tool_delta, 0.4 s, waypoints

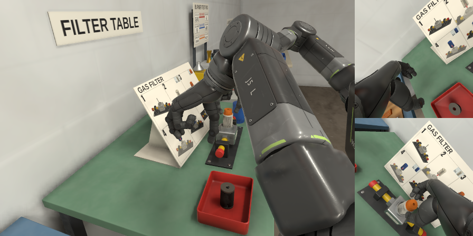R 166 314 729, 0 100 0, -99 0 14, 39, tips 15 20 124, 24 73 126, 6 74 125, -10 40 66, -21 39 59. L 26 241 430, 0 100 0, 89 0 -46, 60, tips 15 -10 124, 24 -84 125, 7 -84 125, -10 -40 66, -21 -39 60. Base. Camera 459, -2 42 91, 100 5 0

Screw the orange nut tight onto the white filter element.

R498500501500501427499t500500500i500500500m500500500r500500500l500500500 L500500500t500500500i500500500m500500500r500500499l500500500 B500500500
